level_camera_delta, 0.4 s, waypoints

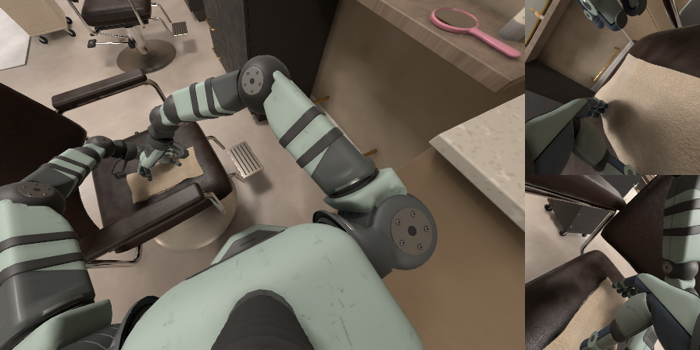R -329 522 266, -1 100 0, -86 -1 -51, 81, tips 13 -12 102, 18 89 104, 3 90 104, -11 91 102. L -406 625 352, 1 100 2, -86 1 -52, 81, tips 14 23 96, 18 -101 97, 4 -102 98, -11 -102 95. Camera 631, 0 90 43, 100 0 0

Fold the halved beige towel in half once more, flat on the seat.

R500500500t500501501i500501499m500500500r500500500 L500499499500500500500t500479508i499512505m500507502r500506504
